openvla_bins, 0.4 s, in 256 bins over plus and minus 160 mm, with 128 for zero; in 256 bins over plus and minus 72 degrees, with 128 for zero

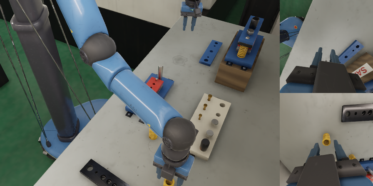R 88 245 732, 0 68 73, -89 -34 31, 50. L 239 -325 1246, -1 68 73, 100 7 -5, 29. Base. Camera 789, 0 -69 -73

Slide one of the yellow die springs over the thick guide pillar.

128 150 152 128 128 128 134 128 128 128 128 128 128 79 128 128 128
